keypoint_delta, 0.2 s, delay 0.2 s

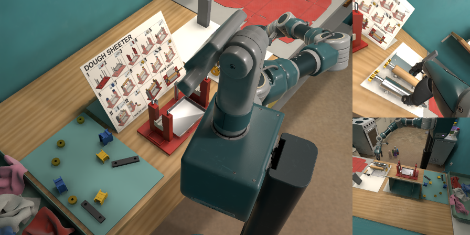R 304 1075 1164, -9 99 7, -76 -11 64, 65, tips 15 6 125, 24 87 126, 6 87 125, -10 40 66, -21 39 59. Base. Camera 1220, 0 80 60, 100 0 0

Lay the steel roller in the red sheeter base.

R511545515504500496499500504t500500500i500500500m500500500r500500500l500500500 B500500500
